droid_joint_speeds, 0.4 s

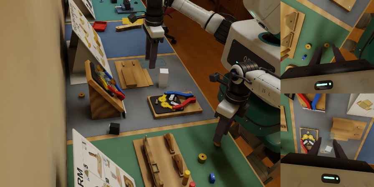R joints 115 56 -89 110 -69 105 -114, 393 -257 151, 0 -1 -100, -15 -99 1, 51. L joints 119 36 -101 134 111 -79 31, 283 112 56, 1 0 -100, -89 -45 -1, 44. Torso joints 202. Base. Camera 780 531 700, -31 -71 -64, -93 37 5

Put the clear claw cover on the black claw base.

[-0.03, -0.48, 0.04, 0.04, 0.09, -0.18, 0.51, 0.68, 0.00, 0.00, 0.00, 0.00, 0.00, 0.00, 0.00, 0.66, 0.000, 0.000, 0.000, 0.000]
